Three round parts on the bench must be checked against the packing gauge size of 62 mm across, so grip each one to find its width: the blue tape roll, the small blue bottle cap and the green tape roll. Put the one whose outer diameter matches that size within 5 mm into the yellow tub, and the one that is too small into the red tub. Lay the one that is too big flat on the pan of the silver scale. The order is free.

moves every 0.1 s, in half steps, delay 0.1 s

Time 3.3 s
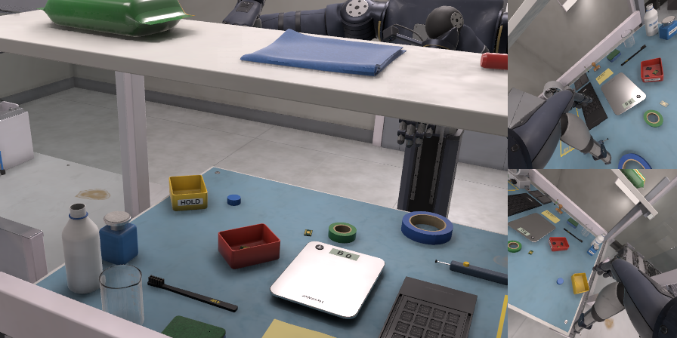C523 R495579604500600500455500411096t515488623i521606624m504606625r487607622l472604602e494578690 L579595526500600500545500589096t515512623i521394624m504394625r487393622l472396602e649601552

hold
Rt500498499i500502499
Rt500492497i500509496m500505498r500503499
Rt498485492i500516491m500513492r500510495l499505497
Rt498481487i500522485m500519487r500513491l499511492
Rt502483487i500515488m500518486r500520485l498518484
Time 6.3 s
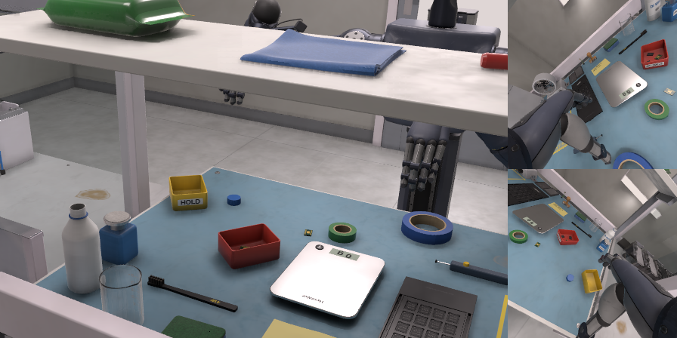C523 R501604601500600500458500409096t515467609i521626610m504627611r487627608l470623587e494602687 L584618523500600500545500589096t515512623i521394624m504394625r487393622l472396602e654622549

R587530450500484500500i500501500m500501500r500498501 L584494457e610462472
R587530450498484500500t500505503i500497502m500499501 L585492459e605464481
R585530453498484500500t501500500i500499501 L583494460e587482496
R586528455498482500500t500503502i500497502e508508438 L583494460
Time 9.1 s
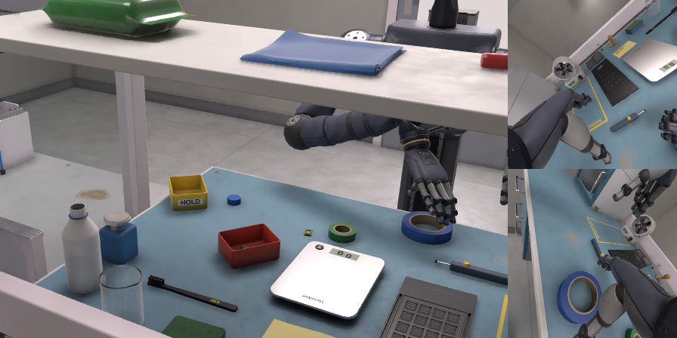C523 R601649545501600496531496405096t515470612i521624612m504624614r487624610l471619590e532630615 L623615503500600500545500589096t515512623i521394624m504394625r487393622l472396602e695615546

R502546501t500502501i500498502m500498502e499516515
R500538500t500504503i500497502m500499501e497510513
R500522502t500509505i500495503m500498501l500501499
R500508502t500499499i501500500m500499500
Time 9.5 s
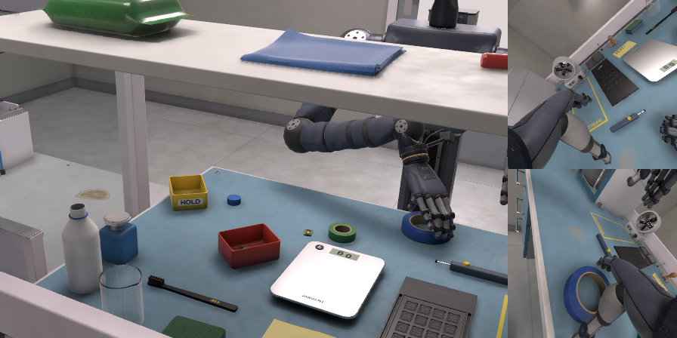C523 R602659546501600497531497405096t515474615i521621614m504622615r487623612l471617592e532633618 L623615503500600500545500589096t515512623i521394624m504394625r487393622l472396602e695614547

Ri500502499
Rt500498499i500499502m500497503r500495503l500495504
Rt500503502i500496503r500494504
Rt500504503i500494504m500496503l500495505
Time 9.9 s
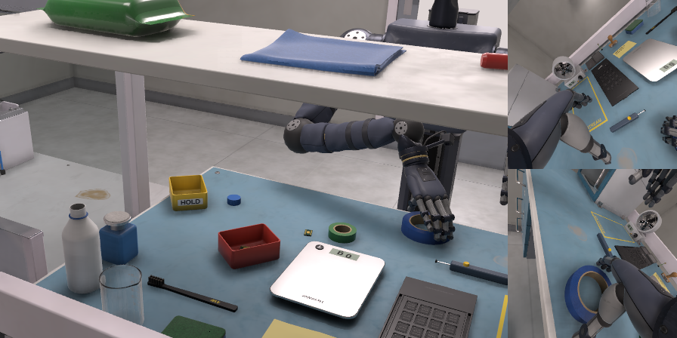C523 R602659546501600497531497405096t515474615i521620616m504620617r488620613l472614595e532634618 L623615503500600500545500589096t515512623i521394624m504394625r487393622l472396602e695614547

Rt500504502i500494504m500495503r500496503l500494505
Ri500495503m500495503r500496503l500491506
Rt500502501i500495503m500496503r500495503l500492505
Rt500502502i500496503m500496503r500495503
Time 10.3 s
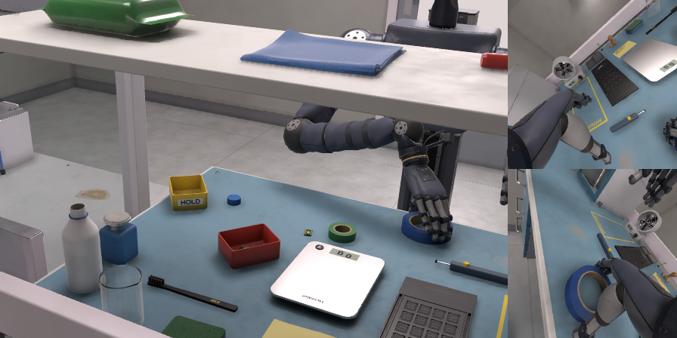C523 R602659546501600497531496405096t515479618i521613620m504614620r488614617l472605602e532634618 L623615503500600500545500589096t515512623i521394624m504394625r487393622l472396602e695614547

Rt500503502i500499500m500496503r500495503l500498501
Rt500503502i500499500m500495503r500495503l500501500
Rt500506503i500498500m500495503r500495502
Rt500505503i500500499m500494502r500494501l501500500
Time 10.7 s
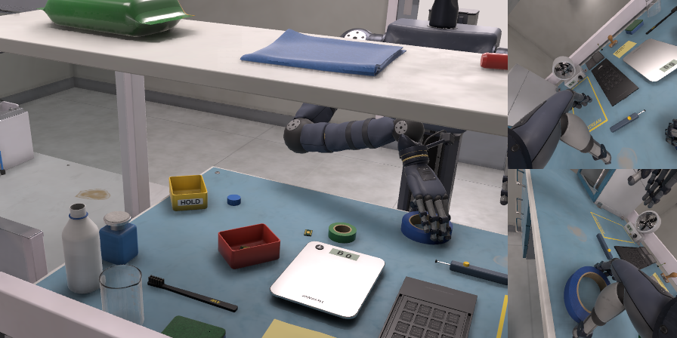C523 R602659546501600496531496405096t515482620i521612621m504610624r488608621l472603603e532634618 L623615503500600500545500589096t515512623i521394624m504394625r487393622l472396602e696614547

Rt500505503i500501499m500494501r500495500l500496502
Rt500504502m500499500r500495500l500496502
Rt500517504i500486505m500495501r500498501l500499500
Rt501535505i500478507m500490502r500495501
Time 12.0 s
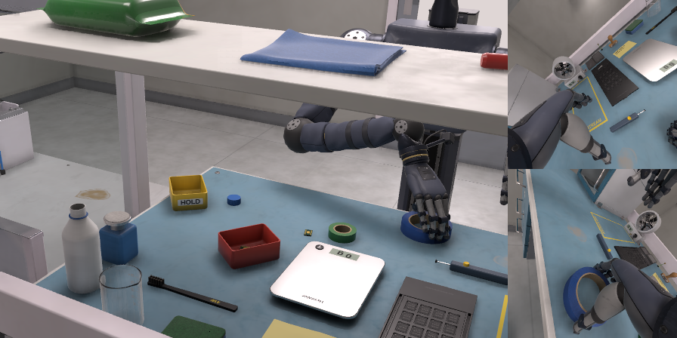C523 R602658546501600497531497405096t516487623i521609623m504606625r487603621l473596607e532633618 L623615503500600500545500589096t515512623i521394624m504394625r487393622l472396602e695614547

R490426492500504500500
R475414481500510500500
R454434462498514500500t499550502i500472506m501483501
R435464444498516500500
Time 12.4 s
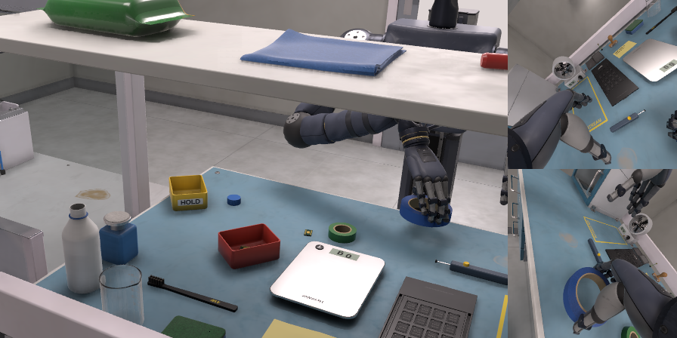C523 R599645544501600497527497404096t515487623i521608623m504606625r487603621l473596607e531627614 L623615503500600500545500589096t515512623i521394624m504394625r487393622l472396602e695614547

R425486434500516500500
R424496432498518499500
R426500431498518499500
R426500431498518500500
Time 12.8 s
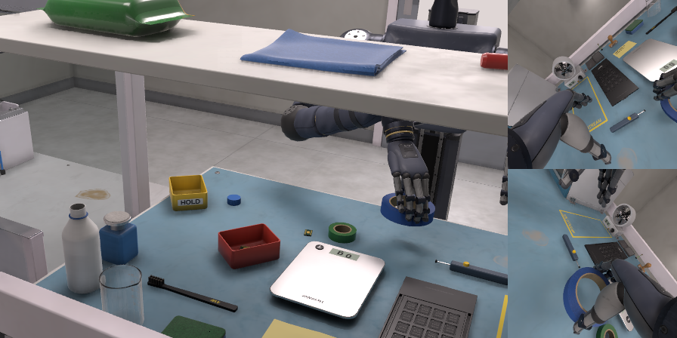C523 R584640530501600496515496401096t515487623i521609623m504606625r487603621l473596606e529622612 L623615503500600500545500589096t515512623i521394624m504394625r487393622l472396602e695614547

R425500434498520500500t499549502i499472506r502491502e499476488
R423502434496520501500e501476487
R422500432496520501500e508476482
R426498429498518500500e517472475
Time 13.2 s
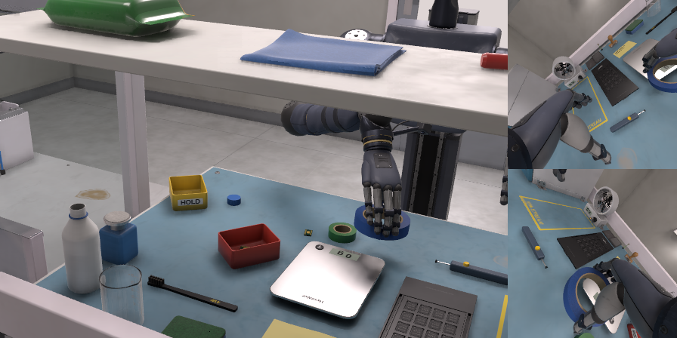C523 R567641515500600495501495400096t515487623i521608623m504606625r487603622l473596606e530618610 L623615503500600500545500589096t515512623i521394624m504394625r487393622l472396602e695614547

R428500431498518500500e524468472
R432504432496518501500e530466470
R431514434497516503500
R435524442497514503500
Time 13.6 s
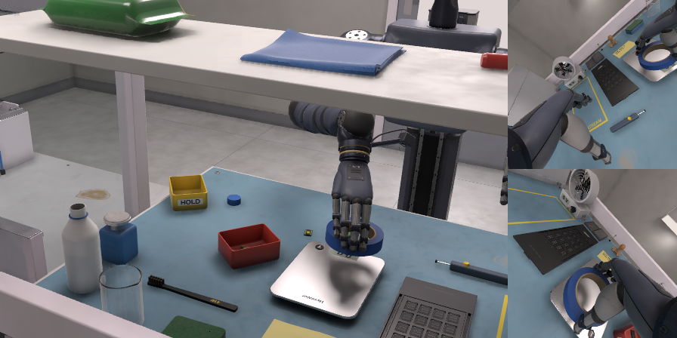C523 R551641500500600494487495401096t515487623i522608623m504606625r488603622l473597606e535611604 L623615503500600500545500589096t515512623i521394624m504394625r487393622l472396602e695614547

R453534460498510500500
R474536477498506500500
R489520490
R498506499
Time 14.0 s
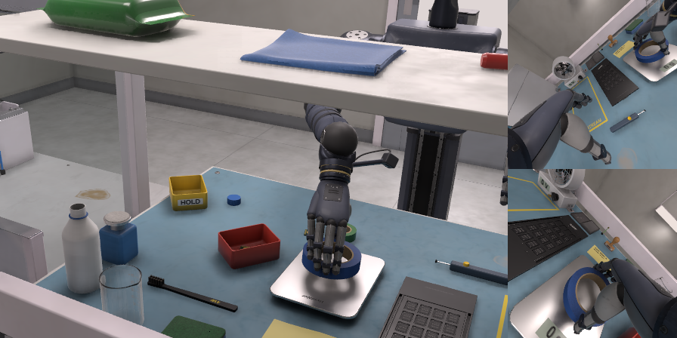C523 R540648491499600494479494402096t515487623i522608623m504606625r488603622l473597606e543605598 L623615503500600500545500589096t515512623i521394624m504394625r487393622l472396602e695614547

R500500500i498473506r502492502
hold
hold
hold
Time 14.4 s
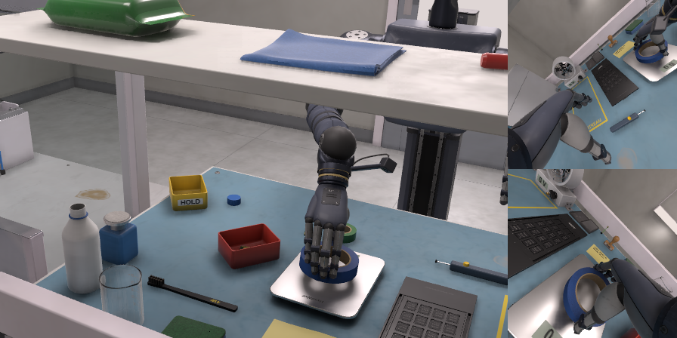C523 R540649491499600493479493402096t514487623i521608623m504606625r488603622l473597606e544606598 L623615503500600500545500589096t515512623i521394624m504394625r487393622l472396602e695614547

hold
R502506501e496496501
R502514501e496498501
R500516500t501549503i498474506m500483501r502493501e498500500
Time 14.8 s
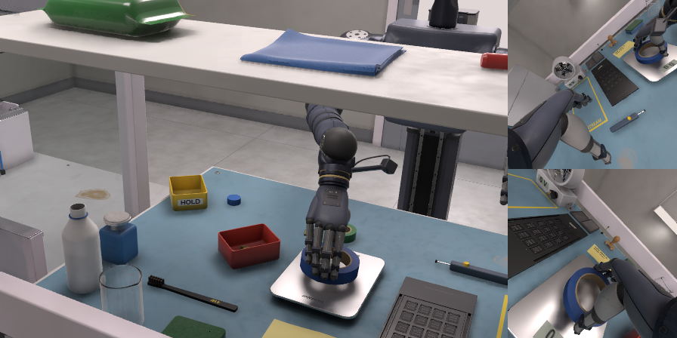C523 R540650491499600493479493402096t514487623i521608623m504606625r488603622l473597606e543605598 L623615503500600500545500589096t515512623i521394624m504394625r487393622l472396602e695614547

R500516500t500537504i498481505m500487501r501495501e500502500
R498508500t500512503i499494502m500496500r500498500l500501500
Rt500499500i500501500m500501500r500501500
R500500502t500499499i500503499m500503499r500502500l500502499
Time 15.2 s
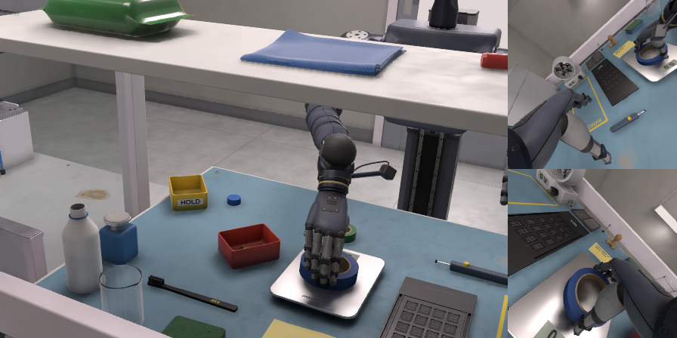C523 R540653491499600493479493402096t514485622i521608623m504606625r487603622l472598606e543606598 L623615503500600500545500589096t515512623i521394624m504394625r487393622l472396602e695614547

Rt500499499i500505497m500504498r500504499l500503499
R500500500t500498498i500506496m500505497r500505498l500504498
Rt500490494i500509493m500511492r500512493l500514490
Rt501489493i500511492m500511492r501510494l499518486
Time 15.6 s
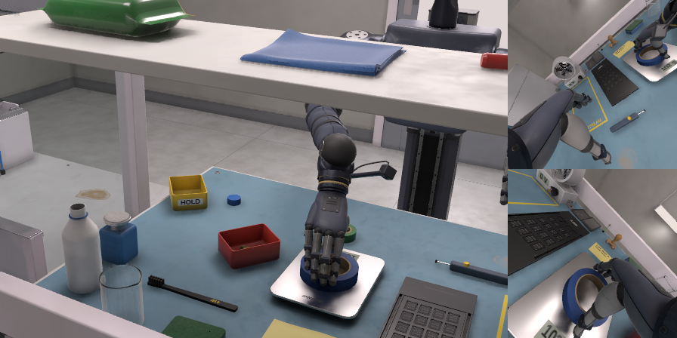C523 R540653491499600493479493402096t514482620i521611622m504611623r487608620l472601604e543606598 L623615503500600500545500589096t515512623i521394624m504394625r487393622l472396602e695614547

Rt504490494i500511492r500509494
R500494500t501496498i500504497m500504498r500507496
R500476500t501499499r500505497l499504497
R502460500t498501499l499503497
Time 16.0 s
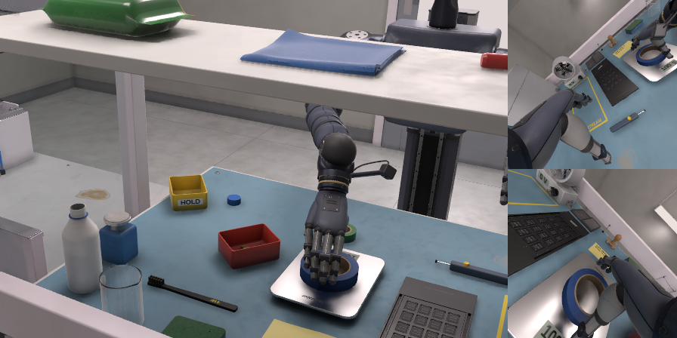C523 R540652491499600493479493402096t516472614i521622614m504621616r487620613l472615594e543605598 L623615503500600500545500589096t515512623i521394624m504394625r487393622l472396602e695614547

R500456500
R500462500
R498478500
hold
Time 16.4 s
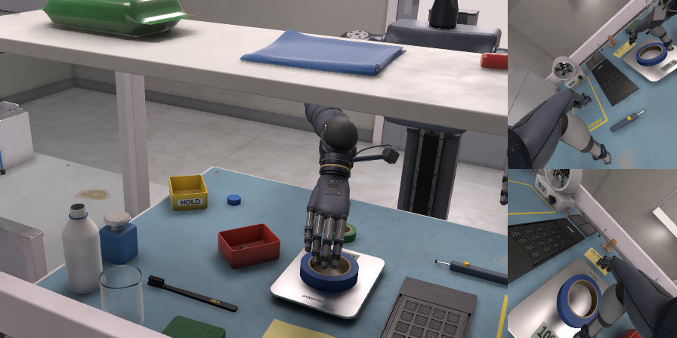C523 R540643490499600493479493402096t513473614i521621615m504622616r488622612l471618591e542602598 L623615503500600500545500589096t515512623i521394624m504394625r487393622l472396602e695614547

hold
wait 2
Rt502501502i499497502m500489503r500496501
Rt504506505i497492506m500455499r499473506l501488509
Rt502511507i495488508m501431477r501432489l504452514
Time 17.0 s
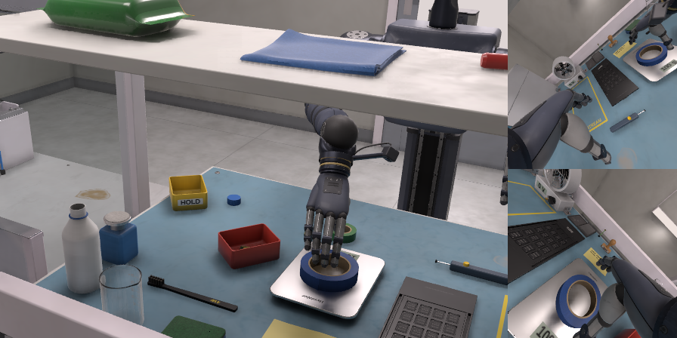C523 R540643490499600493479493402096t515473615i521620616m504615618r488619613l471618591e542601597 L623615503500600500545500589096t515512623i521394624m504394625r487393622l472396602e695614547

Rt500513507i495487507m502439463r502426461l507426491
Rt500510505m501467462r502451451l506437462
Rt500505502r501484466l503469458
R500500500t500502501m501497491r501498490l501494475
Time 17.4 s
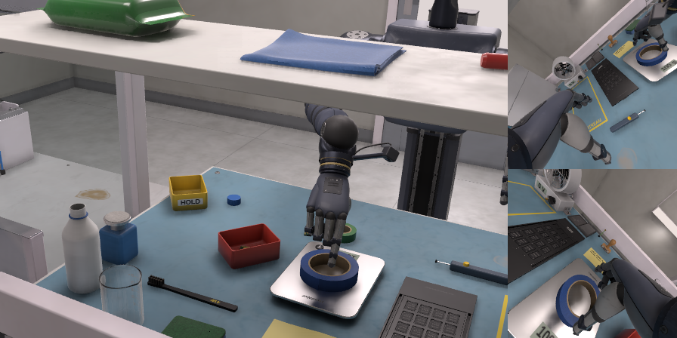C523 R540643490499600493479493402074t516487623i515606624m506545580r489541574l478540576e542601597 L623615503500600500545500589096t515512623i521394624m504394625r487393622l472396602e695614547

Rm501499496r501500498l500500492
R501496504t499510502i500495502r500500497l501500496
R504484518500498500500i500489502m500500499l501501498
R509480539502496500500t500508501
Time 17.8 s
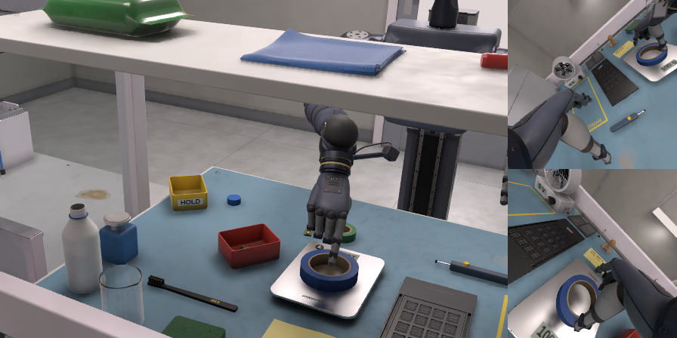C523 R540642491499600493479493402066t515493624i515603625m507544574r490540568l478539560e542602598 L623615503500600500545500589096t515512623i521394624m504394625r487393622l472396602e695614547

R516488566502494500500t500504500i500495500r500500499
R519498588504492499500t500506501i500495501r500500499e419536558
R519502598506490499500t500501500i500500499
R522504600506490499500t500510501i500490501m500500499r500500498l500500499
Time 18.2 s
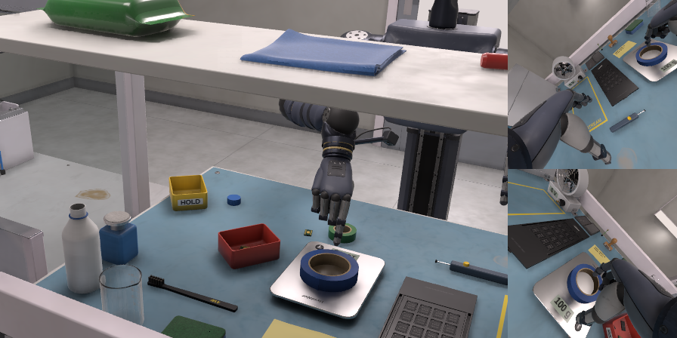C523 R544640506499600495484494401053t515500625i515593626m506544574r490540566l479539560e528608607 L623615503500600500545500589096t515512623i521394624m504394625r487393622l472396602e695615547

R523504597506490499500t501519500i501481500m500500497r500500497l500500497
R525506595506490499500t500497499i500503500m500500501r501500500l500499500
R523518589506490499500m500500501r500500501l500500501
R521532579506492499500
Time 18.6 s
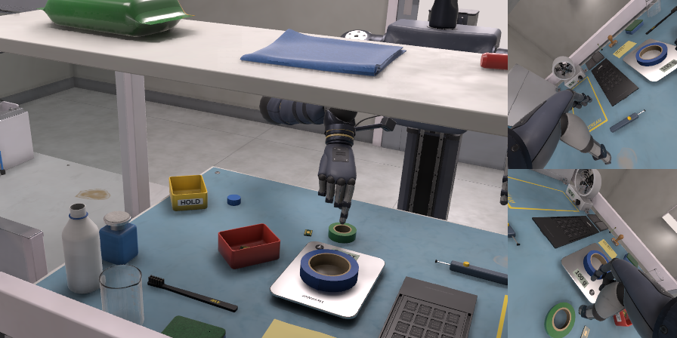C523 R549641527499600497491497400041t515508625i515586627m506544573r490540565l479539558e515614620 L623615503500600500545500589096t515512623i521394624m504394625r487393622l472396602e695615546

R517538554506494499500e482518535
R510536526t500499500e493512520
R504522509
hold
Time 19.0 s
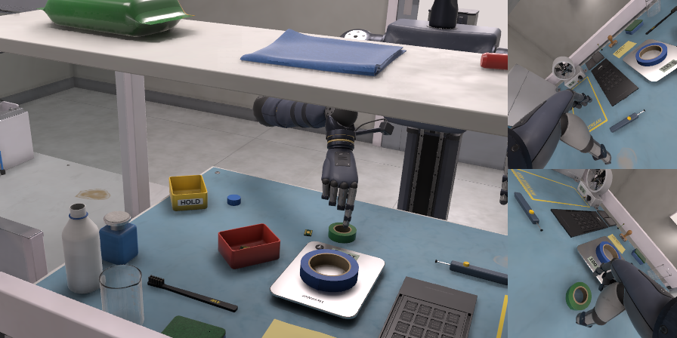C523 R552649537500600500495500400055t515499624i515594626m506544574r490540566l478539559e511619628 L623615503500600500545500589096t515512623i521394624m504394625r487393622l472396602e695614547

hold
R500500500
R500504500
R500522500t500505500i500497500m500500499 L500500500
R502540500t500502500i500498500m500500501
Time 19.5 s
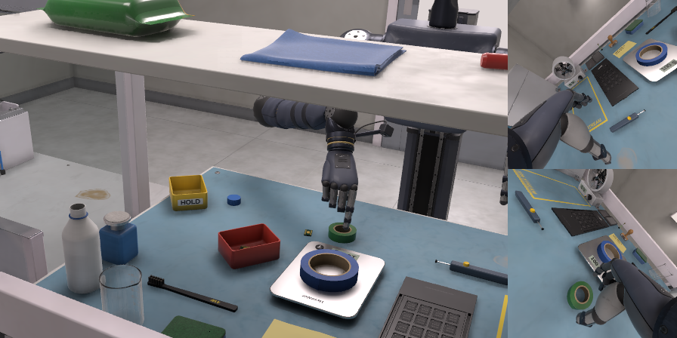C523 R552650537500600500495500400054t515499625i515594626m506544574r490540566l478539559e511619629 L623615503500600500545500589096t515512623i521394624m504394625r487393622l472396602e695614547

R502544500t500504500i500497500m500500499
R502538501t500499500i500501500m500500501
R500520502i500501500
hold
